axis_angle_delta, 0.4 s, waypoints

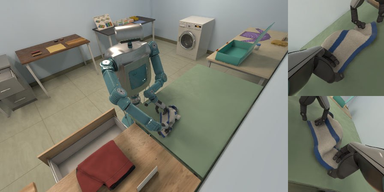R 586 -175 829, 0 0 -100, 27 96 0, 34, tips 15 22 125, 21 71 125, 4 71 125. L 442 -39 828, 0 0 -100, -86 -50 0, 31, tips 15 -24 124, 21 -70 125, 4 -70 125. Base. Camera 963 -638 1745, -58 47 -67, 68 73 -7

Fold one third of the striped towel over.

right position: 0.0 0.0 -0.9; gripper: 3.4; thumb: 0.0 0.0 0.0; index: 0.0 0.0 0.0; middle: 0.0 0.0 0.0
left position: 0.0 0.0 -1.0; gripper: 3.1; thumb: 0.0 0.0 0.0; index: 0.0 0.0 0.0; middle: 0.0 0.0 0.0
